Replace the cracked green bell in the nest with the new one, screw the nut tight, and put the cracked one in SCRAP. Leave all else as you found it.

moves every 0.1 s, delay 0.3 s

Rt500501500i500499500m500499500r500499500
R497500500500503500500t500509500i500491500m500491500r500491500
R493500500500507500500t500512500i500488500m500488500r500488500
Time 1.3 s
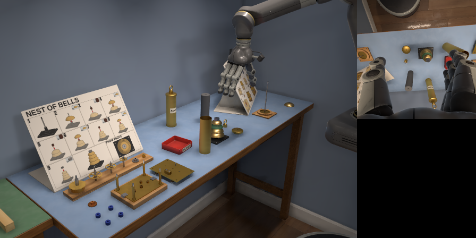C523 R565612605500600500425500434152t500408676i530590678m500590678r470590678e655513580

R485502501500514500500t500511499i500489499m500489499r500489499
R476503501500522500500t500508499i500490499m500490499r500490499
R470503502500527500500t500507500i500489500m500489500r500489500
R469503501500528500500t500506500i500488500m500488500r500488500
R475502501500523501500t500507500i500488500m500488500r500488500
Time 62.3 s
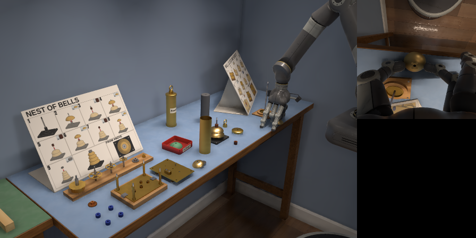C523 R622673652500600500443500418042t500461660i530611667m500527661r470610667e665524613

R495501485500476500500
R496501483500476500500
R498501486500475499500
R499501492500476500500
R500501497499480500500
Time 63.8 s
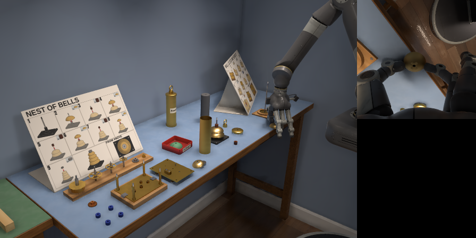C523 R619674640499600507519507402045t500460660i530611667m500528661r470610667e665521609

hold
R500502500501500500500t500496503
Rt500498501
Rt500500499i500514489m500495499r500514489
Rt500504494m500494499
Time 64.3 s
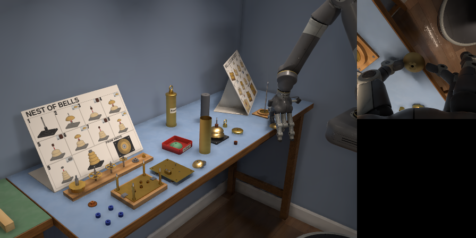C523 R619674639496598517519517403051t500458666i530611668m500532661r470610667e660519602

Rt500504495
Rt500504496i500503498m500499499r500504498
Rt500505498i500495504m500497498r500499501
Ri500493506r500495505
Rt500505498i500493506m500495498r500493506
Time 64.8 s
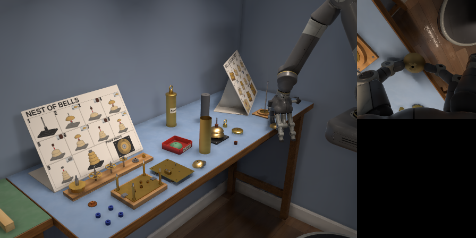C523 R619675639497599517519517403044t500461660i530625657m500528660r470625657e660519602

Ri500497502m500495499r500492506
Rr500492506
Ri500499501r500492506
Ri500495503r500492505
R500500500499500500500r500493505
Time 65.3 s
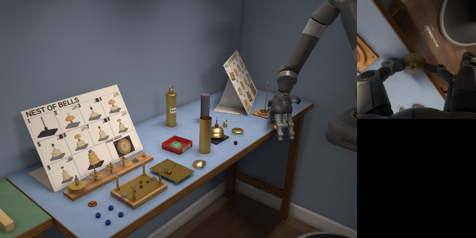C523 R619675639497599517519517403044t500461660i530614666m500528659r470614665e660519602

R500499501496500499500t500504499r500494504
R500499501492500498500i500495503r500495503
R500498502490500498500t500503499m500496498r500499501
R500498502488500498500
R500498501488502498500i500499500r500502499
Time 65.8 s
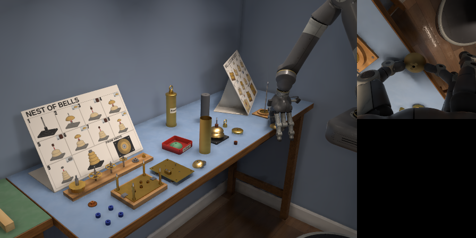C523 R619674640499600509519509402043t500462660i530607670m500528660r470604672e663520606

R500499501490506499500i500501499m500497499r500504497
R499500500494515500500i500503498r500504497
R500501500498525500500r500503498
R500501500499531500500i500503498r500501499
R499501501499534500500
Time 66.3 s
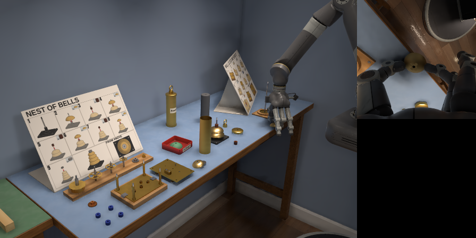C523 R619673640500600493508493401043t500462660i530606670m500528659r470608670e669524615

R500501501500535500500i500502499
R500501500500535500500r500501499
R500500500500535500500
R500500501500534500500
R499501501500534500500
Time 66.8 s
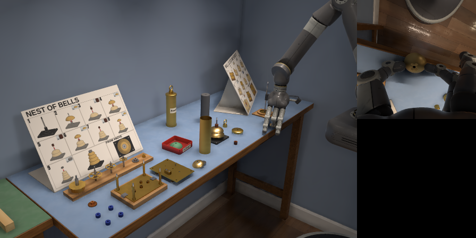C523 R618673640496600494446493416043t500462660i530610668m500529659r470609669e666523611

R499501500500534500500
R499500500500534501500
R499500500500532501500
R500501500500524501500
R500501500499515503500
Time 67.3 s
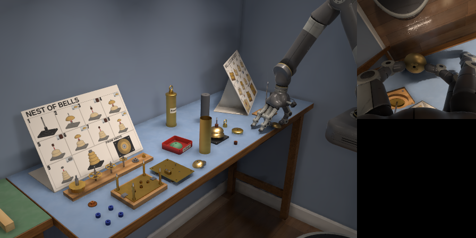C523 R618673641493600498405493469043t500462660i530610668m500529659r470610668e662521606

R501503500499507506500
R501504500500501509500
R501505500499499509500
R501504501499499508500
hold
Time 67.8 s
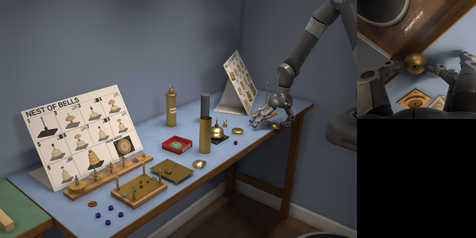C523 R618674641485599500401485495044t500462660i530610668m500530660r470610668e665520607

R500502500500500503500
hold
hold
R499500500500499496500m500494498
R498497500500499491500t500503500i500497502m500492497r500497502
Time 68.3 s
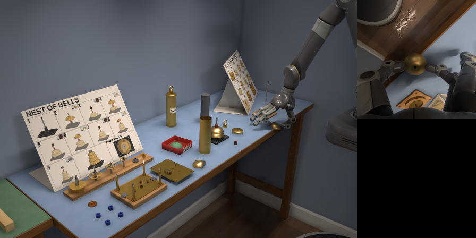C523 R618675641477597499403477495045t500462659i530610668m500530660r470610668e671521611

R494492502501499488500i500495503r500495503e467497479
R492487505501499488500r500495503e469498478
R489484508501499490500i500496502r500496502
R489483510501500492500
R493489507500500495500
